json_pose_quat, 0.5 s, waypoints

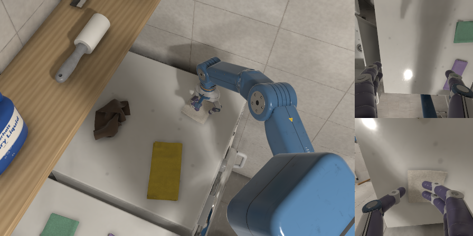R 504 -635 57, -1 1 -100, 100 -8 -1, 32, tips 0 -25 145, 12 25 146, -12 24 146. L 659 225 229, 0 0 -100, 0 -100 0, 126, tips 0 75 145, 12 -74 147, -12 -74 147. Camera 317 136 1320, 18 -47 -86, -92 -39 2
{"right": {"position": [0.504, -0.635, 0.057], "rotation": [0.004, -0.734, -0.679, -0.001], "gripper": 0.032, "thumb": [0.000, -0.025, 0.145], "index": [0.012, 0.025, 0.146], "middle": [-0.012, 0.024, 0.146]}, "left": {"position": [0.659, 0.225, 0.229], "rotation": [0.001, 1.000, -0.001, -0.001], "gripper": 0.126, "thumb": [0.000, 0.075, 0.145], "index": [0.012, -0.074, 0.147], "middle": [-0.012, -0.074, 0.147]}}

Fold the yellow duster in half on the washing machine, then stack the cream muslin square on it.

{"right": {"position": [0.506, -0.654, 0.030], "rotation": [-0.001, -0.748, -0.663, 0.001], "gripper": 0.033, "index": [0.012, 0.024, 0.146]}, "left": {"position": [0.660, 0.225, 0.228]}}
